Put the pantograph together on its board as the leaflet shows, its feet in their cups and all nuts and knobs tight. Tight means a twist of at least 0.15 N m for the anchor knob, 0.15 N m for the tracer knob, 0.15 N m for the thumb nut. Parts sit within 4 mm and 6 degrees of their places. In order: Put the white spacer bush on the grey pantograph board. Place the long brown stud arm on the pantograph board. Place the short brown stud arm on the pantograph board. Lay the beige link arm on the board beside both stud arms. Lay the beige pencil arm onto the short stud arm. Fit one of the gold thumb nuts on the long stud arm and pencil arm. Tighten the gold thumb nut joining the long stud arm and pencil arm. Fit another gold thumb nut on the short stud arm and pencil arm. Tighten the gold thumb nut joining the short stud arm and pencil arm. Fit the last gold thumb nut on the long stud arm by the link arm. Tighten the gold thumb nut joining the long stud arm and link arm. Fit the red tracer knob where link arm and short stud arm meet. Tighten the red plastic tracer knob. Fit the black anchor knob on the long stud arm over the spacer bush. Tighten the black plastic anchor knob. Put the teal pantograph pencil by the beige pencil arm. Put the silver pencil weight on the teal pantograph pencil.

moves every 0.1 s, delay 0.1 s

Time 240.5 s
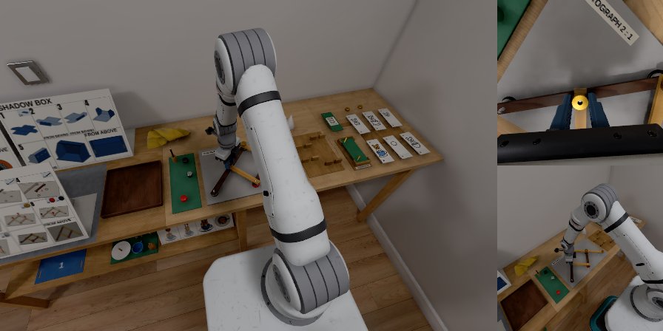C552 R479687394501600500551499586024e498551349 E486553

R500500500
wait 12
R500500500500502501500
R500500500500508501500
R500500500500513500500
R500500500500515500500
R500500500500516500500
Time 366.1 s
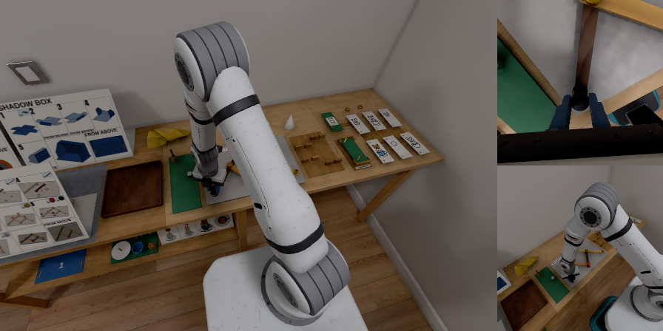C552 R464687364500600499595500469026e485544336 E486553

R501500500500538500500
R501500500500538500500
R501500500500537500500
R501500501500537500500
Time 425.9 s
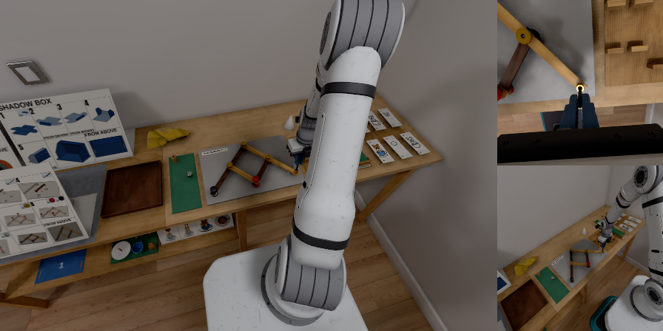C552 R548673386501600499597500525006e540536340 E486553

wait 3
R500501499
hold
R500502500
R500502500
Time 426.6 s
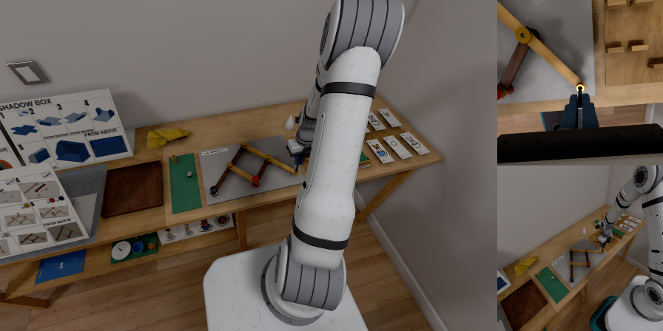C552 R548673386501600499597500525006e540536340 E486553

R500503500
R500503500
R500503500
R500503500
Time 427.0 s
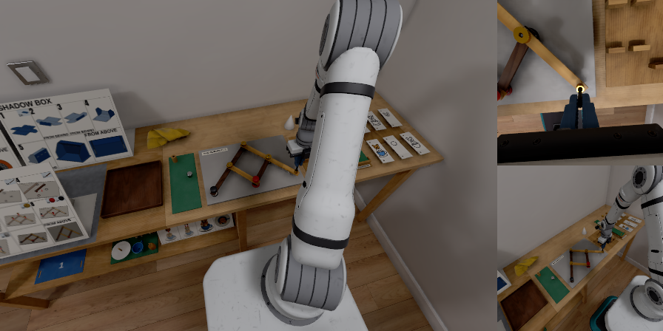C552 R548675386501600499597500525006e540537341 E486553

R500503500
R500503500
R500503500
R500504500
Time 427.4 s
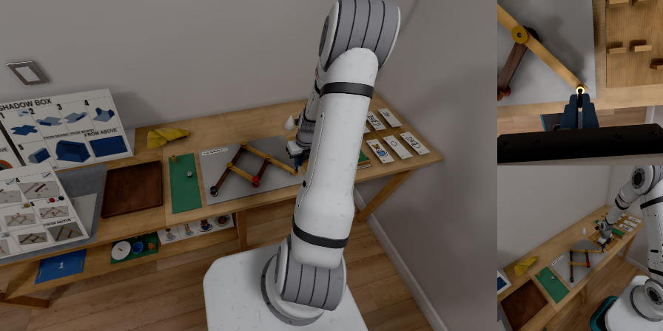C552 R548676386501600499597500525006e540538342 E486553

R500503500
R500503500
hold
R500501500
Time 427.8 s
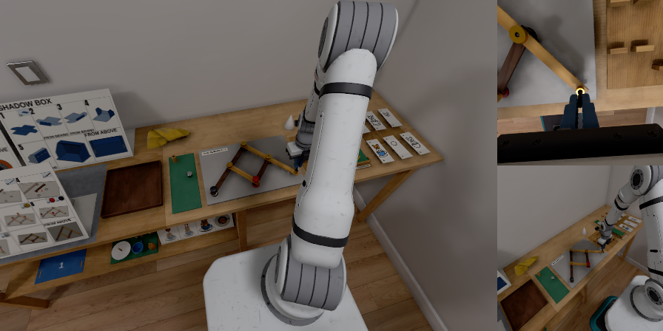C552 R548678386501600499597500525006e541539343 E486553

R500501499
hold
R500501500
hold
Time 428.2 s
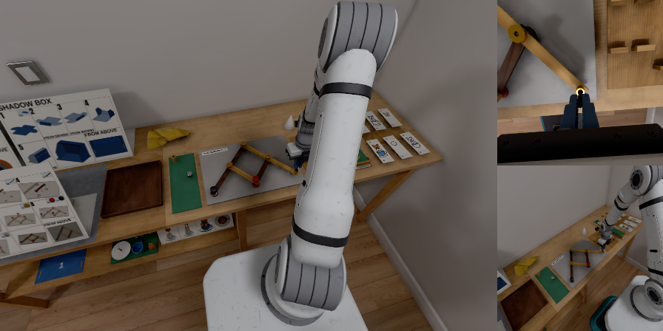C552 R548678386501600499597500525006e541539343 E486553

R500501500
R500501500
R500501500
R500501500
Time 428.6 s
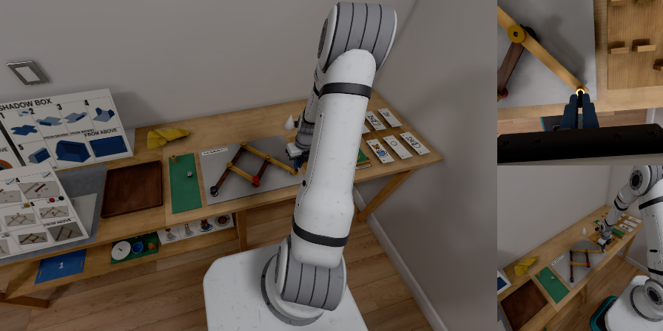C552 R548678386501600499597500525006e541539344 E486553

hold
hold
hold
R500501500500500500528
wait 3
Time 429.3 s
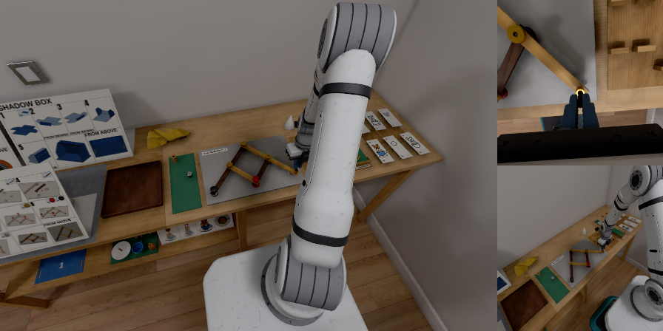C552 R548679386501600499597499525010e541539344 E486553

hold
hold
hold
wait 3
R500496500
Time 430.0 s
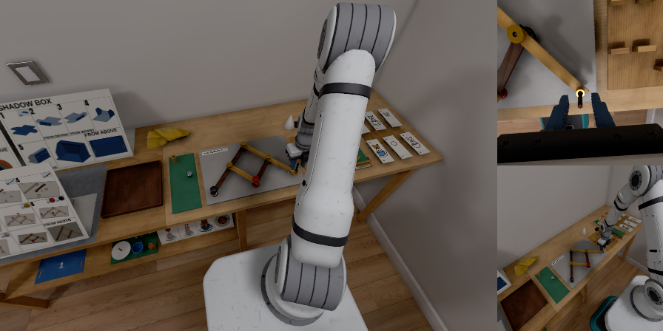C552 R548679386501600499597499525034e541540344 E486553

R500491499
R500483499
R499477500
R494472501
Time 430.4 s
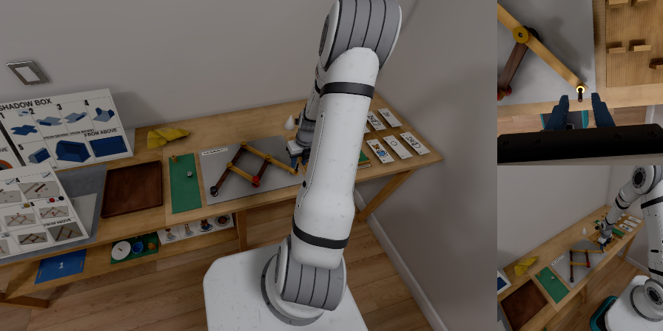C552 R548674386501600499597499525034e540537341 E486553

R485471501
R473482500
R464495501
R460503501
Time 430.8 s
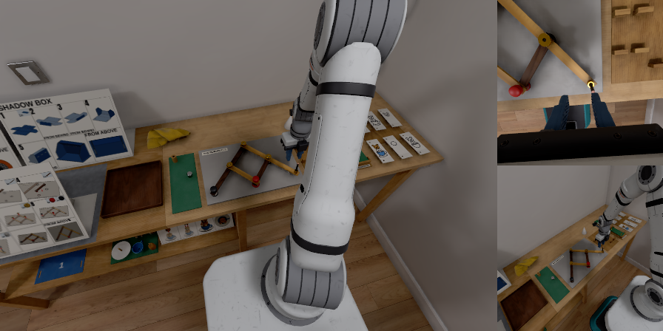C552 R540665386501600500597499525034e536531335 E486553

R459504500
R459503499
R459503500
R459504500
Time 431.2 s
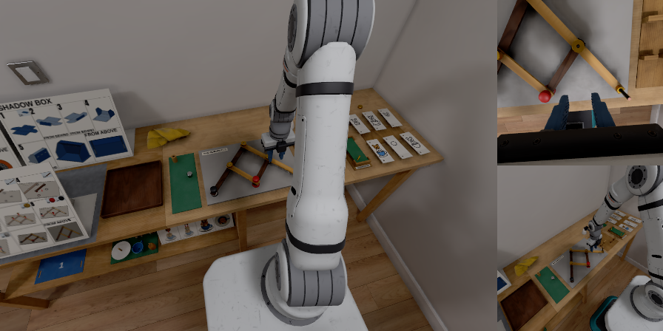C552 R522666386501600499597499525034e526531335 E486553

R459504500
R459503500
R459503501
R460503501
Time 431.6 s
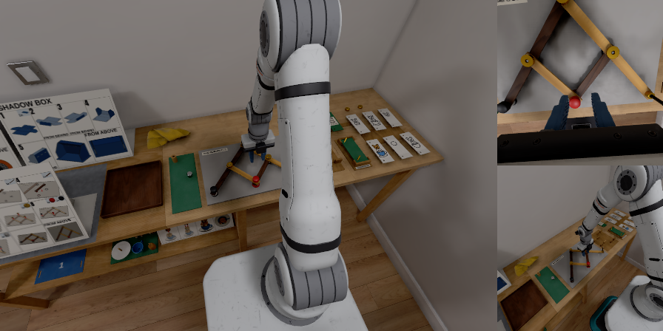C552 R505668386501600499597499525034e517533336 E486553

R460503500
R460503500
R460504499
R459504500
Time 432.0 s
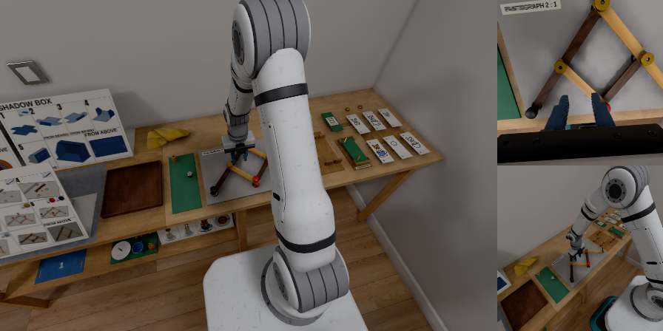C552 R487669387501600499597499525034e507535337 E486553

R459503500
R458502501
R459503500
R459504500
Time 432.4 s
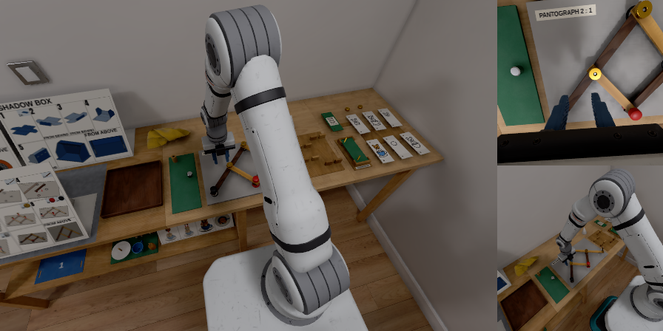C552 R470671387501600499597499525034e497539337 E486553

R459504500
R459503500
R460503501
R460503501
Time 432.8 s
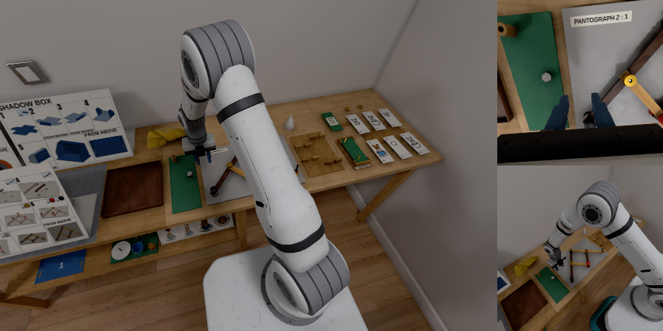C552 R452672387501600499597499525034e488544337 E486553

R461506500
R469515500
R479525500
R490528501
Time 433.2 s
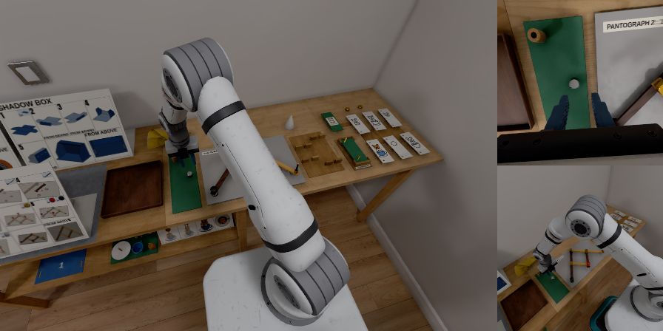C552 R437677387501600499597499525034e479550338 E486553

R496524500
R499516499
R500510499
R500505500
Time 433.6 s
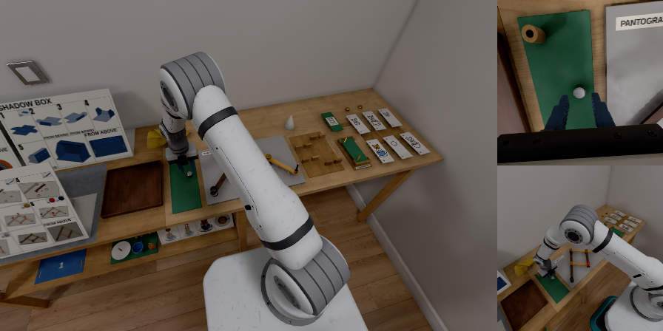C552 R436686387501600499597499525034e474558341 E486553

hold
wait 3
R500501500
R500503499
R499505499
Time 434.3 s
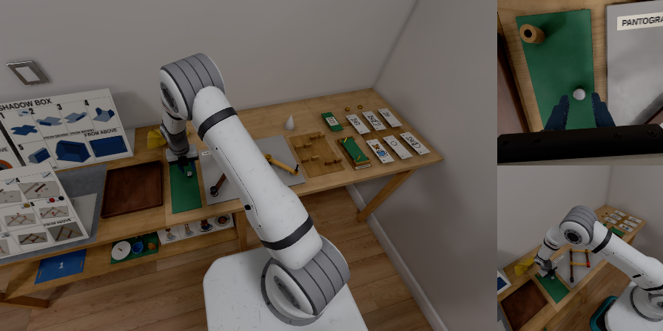C552 R435687387501600499597499525034e474559341 E486553

R499508499
R500510499
R500512500
R500511500
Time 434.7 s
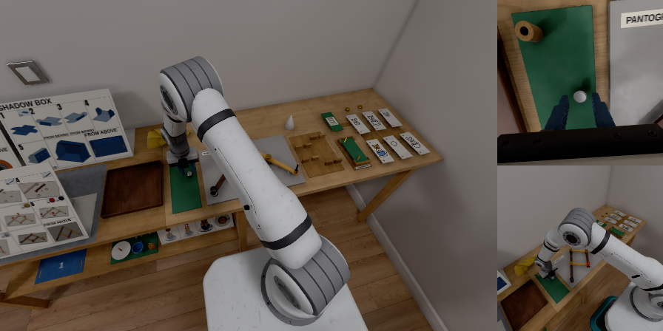C552 R435690386501600499597499525034e473561342 E486553

R500509500
R500505499
R500503499
hold
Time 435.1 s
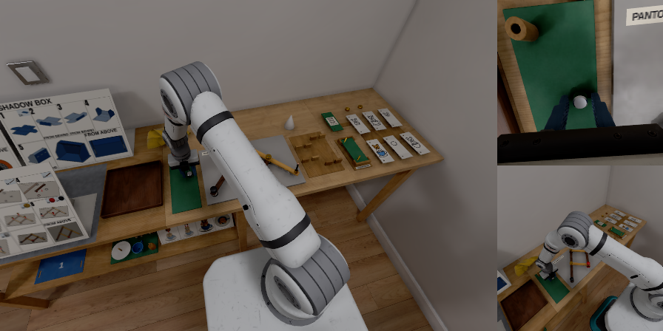C552 R435694386501600499597499525034e472563343 E486553

hold
hold
R500499500500500500494
hold
hold
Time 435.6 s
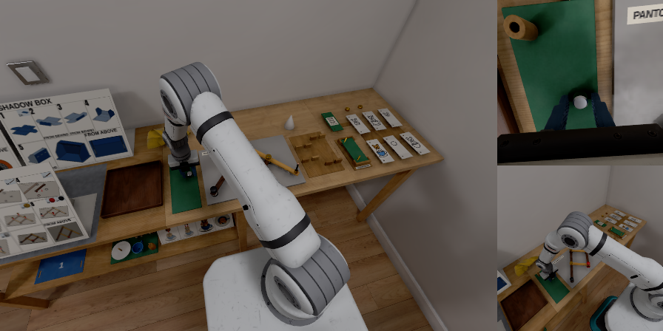C552 R435695386501600499597499525033e472564343 E486553

R500500500500500500494
hold
R500500500500500500494
hold
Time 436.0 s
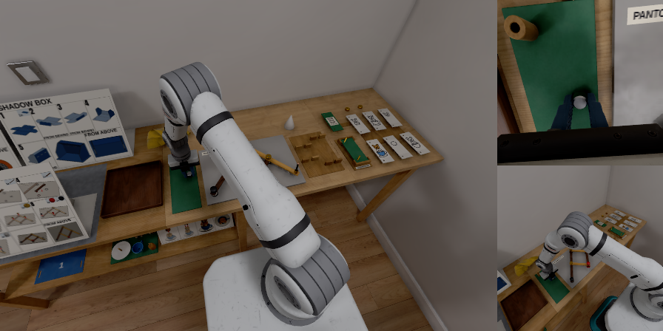C552 R435695386501600499597499525022e472564343 E486553

R500500500500500500494
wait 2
R500496500
R500491500
R500483500
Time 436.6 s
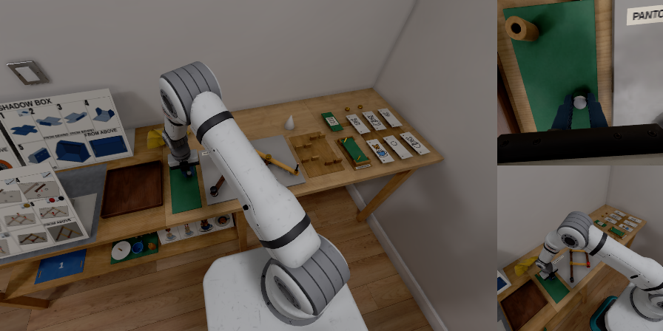C552 R435694386501600499597499525021e472563343 E486553

R501476500
R501468500
R503464500
R513466500
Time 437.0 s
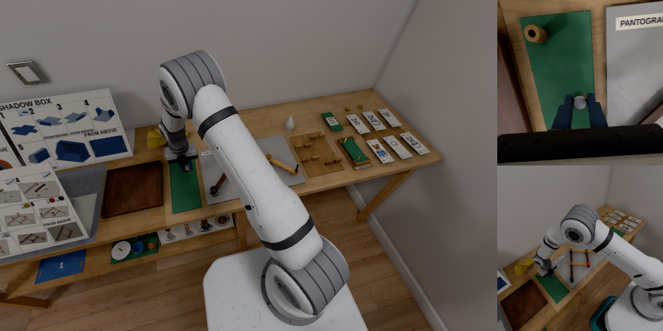C552 R435683386501600500597500525021e475557340 E486553

R525473500
R534482500
R539489500
R540493499
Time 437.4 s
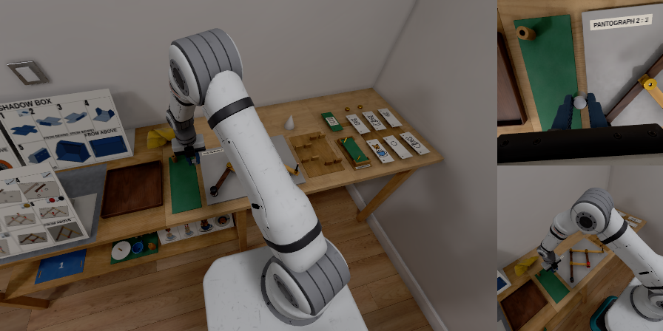C552 R447672386500600499597500525021e482547337 E486553

R540494499
R541494499
R541493499
R541493500
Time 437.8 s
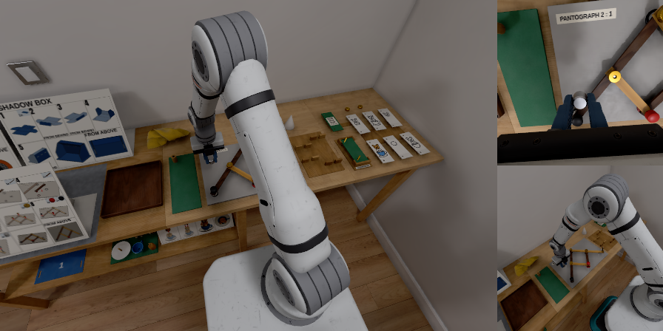C552 R464670386500600499597500525021e492541336 E486553

R541493500
R540494500
R540494500
R540494499
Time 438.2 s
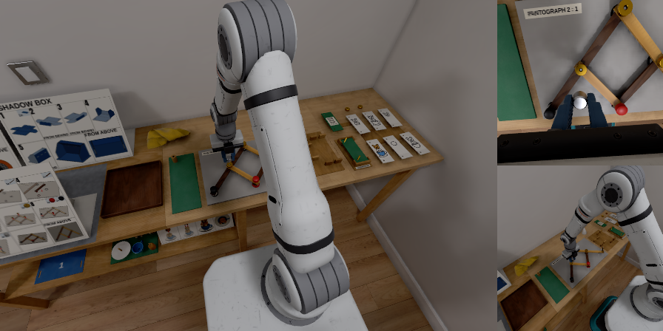C552 R481667386500600499597500525021e502536336 E486553

R541494499
R541494499
R540494499
R540493500
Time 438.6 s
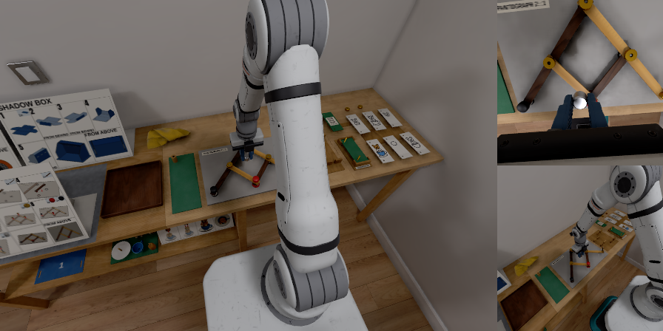C552 R499665386500600499597500525021e512532334 E486553

R541493500
R541493500
R540493500
R540494499
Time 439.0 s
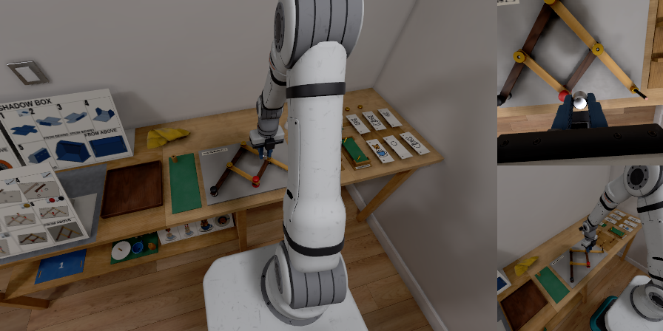C552 R516662386500600499597500525021e521530333 E486553

R540494498
R540494499
R541494499
R541495500
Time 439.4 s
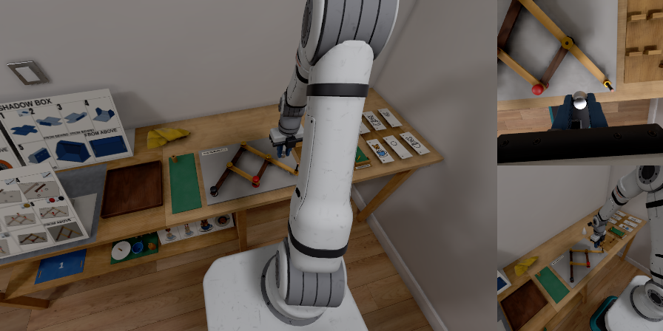C552 R533659386500600499597500525021e530528331 E486553

R538498500
R527505499
R516512499
R507512500
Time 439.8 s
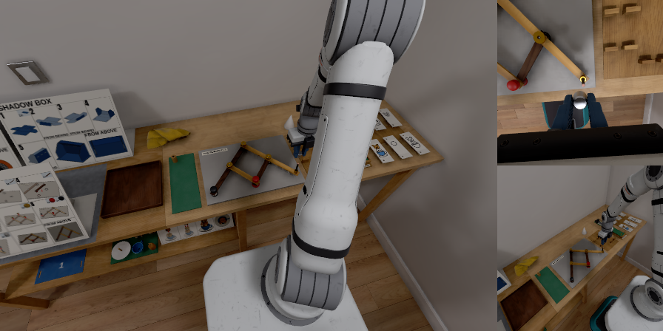C552 R547660386500600499597500525021e537529331 E486553

R503509501
hold
R499501500
hold
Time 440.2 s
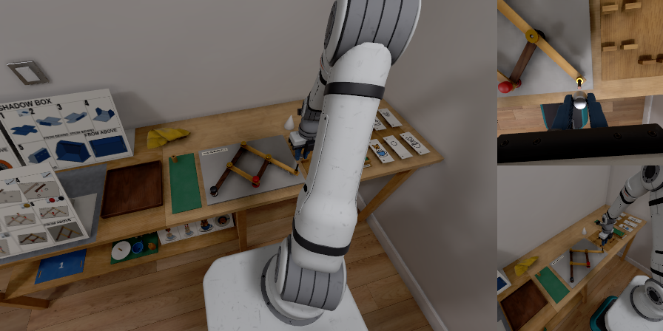C552 R548664386501600499597499525021e539531333 E486553

hold
R500501501
R500503501
R500505501
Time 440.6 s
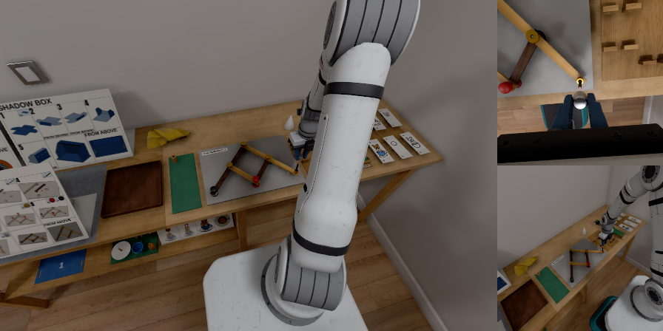C552 R548664386501600499597499525021e539531334 E486553

R499507500
R499510500
R499512500
R500511501
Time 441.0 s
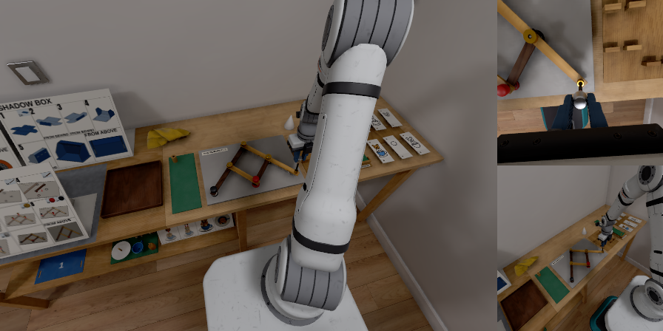C552 R548668386501600499597499525021e539533336 E486553

R500509500
R501506500
R501503500
hold
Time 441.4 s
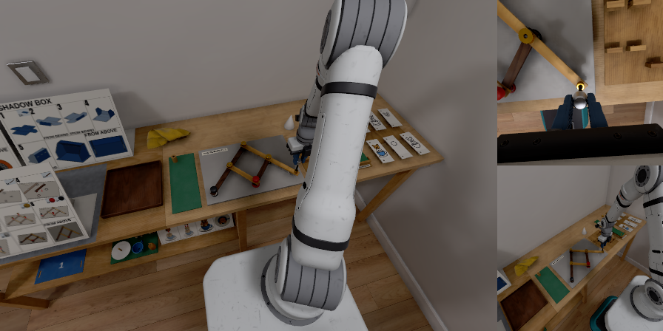C552 R548671386501600499597499525021e540535339 E486553

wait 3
R500500499
R500501499
hold
R500501500
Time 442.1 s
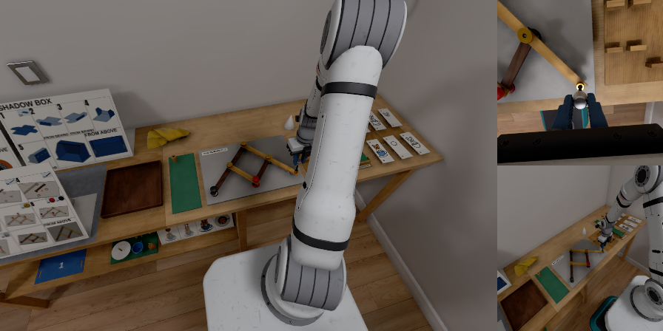C552 R548672386501600499597499525021e540535339 E486553

R500501500
R500501500
R500501500
R500501500
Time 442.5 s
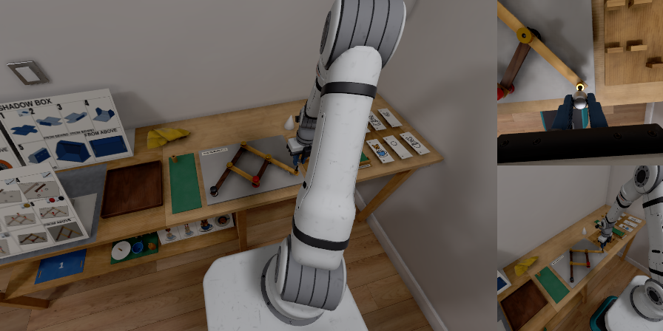C552 R548672386501600499597499525021e540535339 E486553

R500502500
hold
R500501499
R500501499
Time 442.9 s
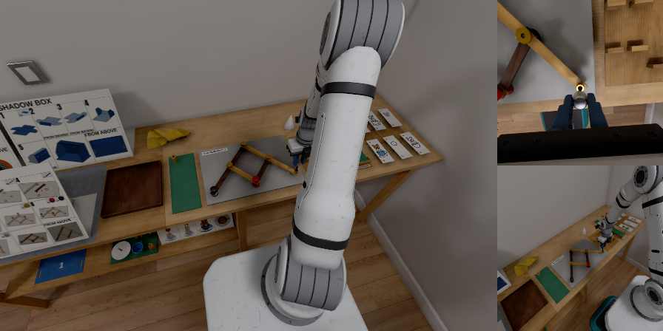C552 R548673386501600499597499525021e540536340 E486553

R500501500
R500501500
R500501500
R500501500
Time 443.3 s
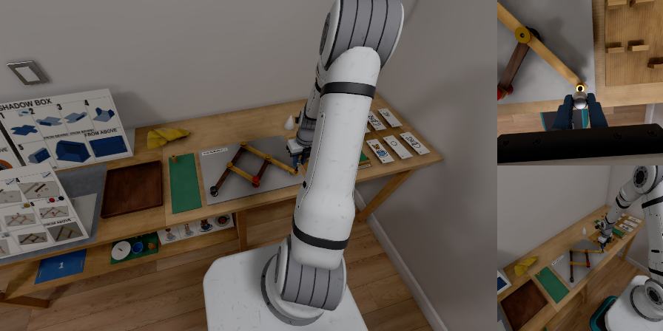C552 R548674386501600499597499525021e540536340 E486553

R500501500
R500501500
R500501500
R500501500
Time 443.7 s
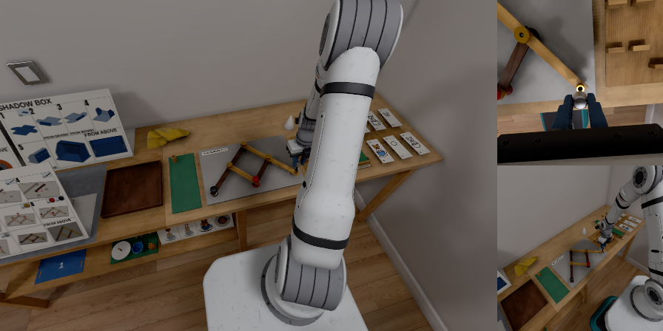C552 R548674386501600499597499525021e540537341 E486553

R500501500
R500501500
R500501500
R500501500
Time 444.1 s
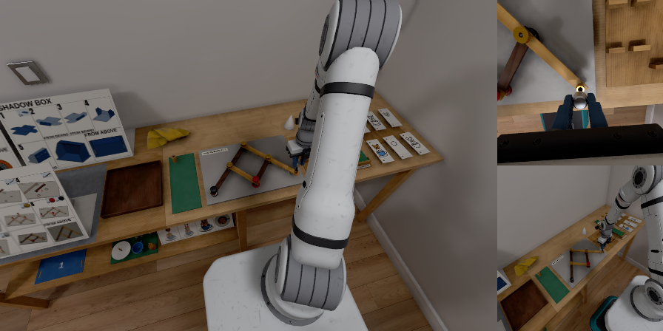C552 R548675386501600499597499525021e540537341 E486553

R500501499
R500502499
R500502500
R500499500
hold
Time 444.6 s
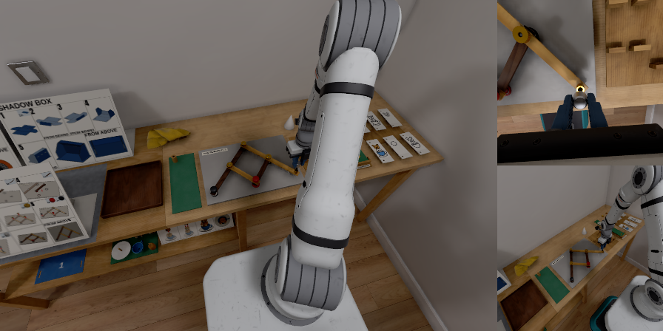C552 R548675386501600500597499525021e540537342 E486553

hold
R500500500
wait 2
R500500500500500500519
hold
